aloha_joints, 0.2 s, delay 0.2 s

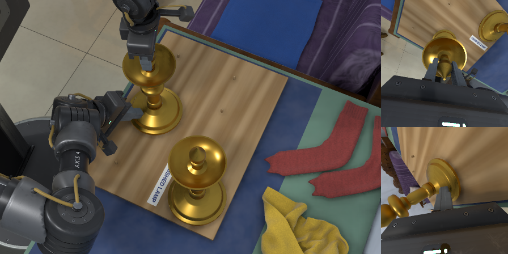R joints 77 9 -115 123 -31 -61 32, 403 68 828, 47 55 -69, -44 -53 -72, 0. L joints 111 17 -92 117 -85 19 21, 436 105 1030, 1 0 -100, 18 -98 0, 31. Torso joints 706. Camera 710 -479 1983, -13 42 -90, 96 28 -1
[1.931, 0.302, -1.603, 2.049, -1.479, 0.334, 0.362, 0.28, 1.349, 0.157, -2.003, 2.146, -0.549, -1.070, 0.559, 0.00, 0.706]

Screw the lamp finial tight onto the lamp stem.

[1.939, 0.306, -1.614, 2.048, -1.466, 0.336, -0.210, 0.21, 1.345, 0.152, -2.007, 2.134, -0.556, -1.058, 0.562, 0.00, 0.705]
